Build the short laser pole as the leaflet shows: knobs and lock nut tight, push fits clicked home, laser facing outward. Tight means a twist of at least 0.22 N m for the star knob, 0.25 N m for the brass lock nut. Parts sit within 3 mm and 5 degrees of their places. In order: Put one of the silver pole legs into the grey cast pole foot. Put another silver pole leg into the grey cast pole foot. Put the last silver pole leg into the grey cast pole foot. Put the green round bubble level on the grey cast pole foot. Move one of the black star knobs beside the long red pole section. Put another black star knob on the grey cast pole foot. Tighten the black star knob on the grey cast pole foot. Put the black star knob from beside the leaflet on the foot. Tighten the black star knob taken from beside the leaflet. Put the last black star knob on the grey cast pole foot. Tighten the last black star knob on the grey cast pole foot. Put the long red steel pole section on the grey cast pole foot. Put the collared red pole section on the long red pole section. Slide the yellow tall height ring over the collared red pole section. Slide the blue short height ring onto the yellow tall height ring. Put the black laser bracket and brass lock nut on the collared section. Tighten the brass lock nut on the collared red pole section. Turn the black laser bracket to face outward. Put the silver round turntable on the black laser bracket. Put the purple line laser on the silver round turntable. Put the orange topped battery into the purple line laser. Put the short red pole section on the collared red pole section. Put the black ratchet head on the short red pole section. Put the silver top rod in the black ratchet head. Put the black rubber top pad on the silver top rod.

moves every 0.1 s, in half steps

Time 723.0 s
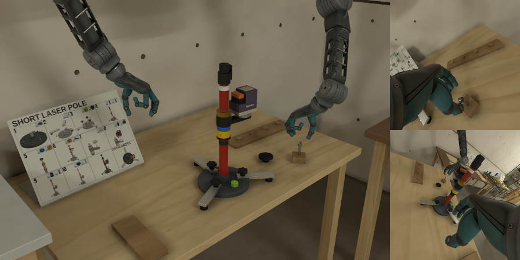C526 R452627562500600500600500501057t515511624i524582625m507583625r490540566e413498524 L595673608500600501583500444046t515484624i523423625m507422625r490460566e625560650

L501514494
L499520494497502499500i500504500m500505500
L497524495t500497500i500504500m500505500
L500526496500500500500t500497500
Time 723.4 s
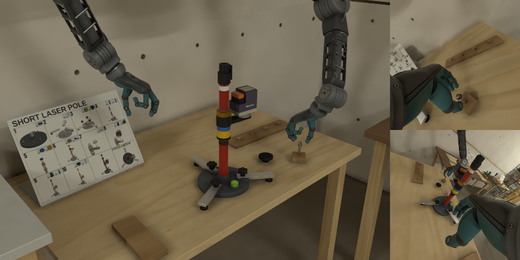C526 R452627562500600500600500501057t515511624i524582625m507583625r490540566e413498524 L595678607500600500582500443034t515478624i523429625m506430625r490460566e622562647

L501526497t500499500i501500500m500501500
L502526499t500493499i500503500m500503499r500500499
L502528499t500498500i500501500m500502500r500499500
L502522499t501491498i499505499m500505498r500499498
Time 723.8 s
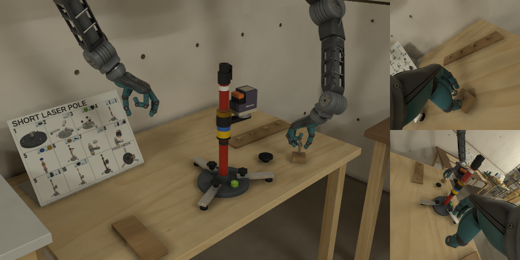C526 R452627562500600500600500501057t515511624i524582625m507583625r490540566e413498524 L595684607500600500582500443027t515474624i524431625m506432625r490460565e618565643

L499514498t500502500i500499500m500498500r500500501
L500508500t500503501
Lm500497501
hold
hold
